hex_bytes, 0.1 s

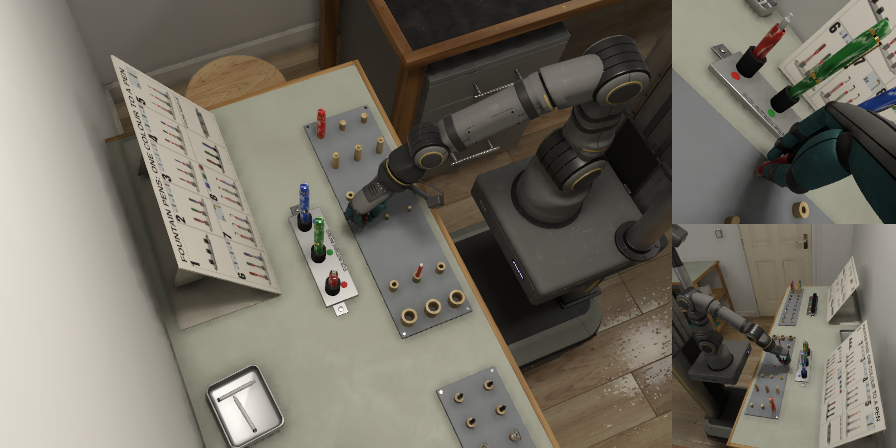R 94 1251 605, -1 100 1, -93 0 -37, 4, tips 13 30 104, 18 45 105, 3 47 105. Base. Camera 2148, 3 90 43, 100 -3 0

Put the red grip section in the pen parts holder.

8037FB80D800800800FFF800800800800800800800800800800800800
